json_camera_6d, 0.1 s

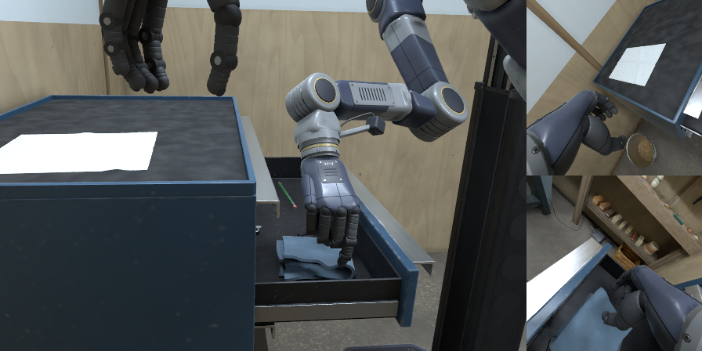R 110 111 678, -3 94 35, 19 35 -92, 29, tips 15 17 124, 15 77 125, 6 43 74, -10 40 66, -22 39 60. L -68 -86 385, -2 95 31, 92 14 -37, 45, tips 15 -17 124, 21 -76 126, 4 -76 125, -12 -77 122, -28 -79 109. Camera 373, 2 -95 -31
{"right": {"position": [0.110, 0.111, 0.678], "rotation": [0.981, -0.044, 0.190, 0.194, 0.349, -0.917], "gripper": 0.029, "thumb": [0.015, 0.017, 0.124], "index": [0.015, 0.077, 0.125], "middle": [0.006, 0.043, 0.074], "ring": [-0.010, 0.040, 0.066], "little": [-0.022, 0.039, 0.060]}, "left": {"position": [-0.068, -0.086, 0.385], "rotation": [0.396, -0.280, 0.875, 0.918, 0.136, -0.372], "gripper": 0.045, "thumb": [0.015, -0.017, 0.124], "index": [0.021, -0.076, 0.126], "middle": [0.004, -0.076, 0.125], "ring": [-0.012, -0.077, 0.122], "little": [-0.028, -0.079, 0.109]}}

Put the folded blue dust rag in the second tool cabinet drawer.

{"right": {"position": [0.110, 0.112, 0.677], "rotation": [0.981, -0.045, 0.189, 0.193, 0.354, -0.915], "gripper": 0.029, "thumb": [0.015, 0.017, 0.124], "index": [0.015, 0.078, 0.125], "middle": [0.006, 0.043, 0.075], "ring": [-0.011, 0.040, 0.066], "little": [-0.021, 0.038, 0.059]}, "left": {"position": [-0.068, -0.086, 0.385], "rotation": [0.396, -0.280, 0.875, 0.918, 0.136, -0.372], "gripper": 0.045, "thumb": [0.015, -0.017, 0.124], "index": [0.021, -0.076, 0.125], "middle": [0.004, -0.076, 0.125], "ring": [-0.013, -0.077, 0.122], "little": [-0.028, -0.079, 0.109]}}
